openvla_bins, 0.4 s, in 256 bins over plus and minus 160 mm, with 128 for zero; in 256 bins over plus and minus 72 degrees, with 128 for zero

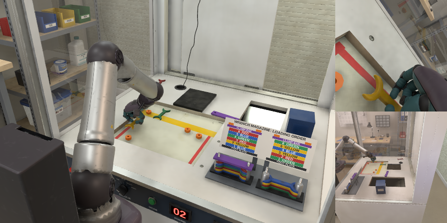R -147 51 1317, 7 72 69, -90 -25 36, 3, tips 18 33 106, 19 58 108, 7 44 69, -10 40 61, -21 39 55. Base. Camera 693, 1 -87 -49

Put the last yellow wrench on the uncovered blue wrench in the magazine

128 127 128 128 128 128 0 128 129 128 128 127 128 128 128 125 128 129 126 128 129 126 128 128 128
